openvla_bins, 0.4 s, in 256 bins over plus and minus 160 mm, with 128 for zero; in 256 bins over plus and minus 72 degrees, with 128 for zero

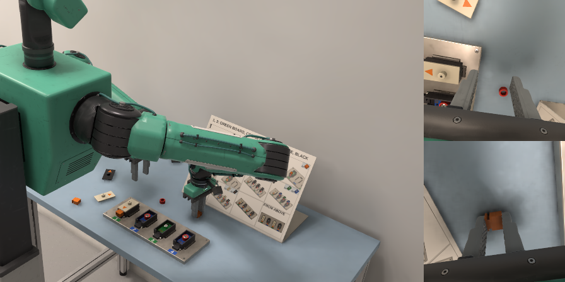R -48 241 1812, -8 86 50, -67 32 -67, 21. L -246 113 1827, -9 86 50, 59 -36 72, 44. Base. Camera 1126, 8 -87 -49

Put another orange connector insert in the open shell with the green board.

127 109 112 128 128 128 1 106 75 190 128 128 128 103 128 128 128
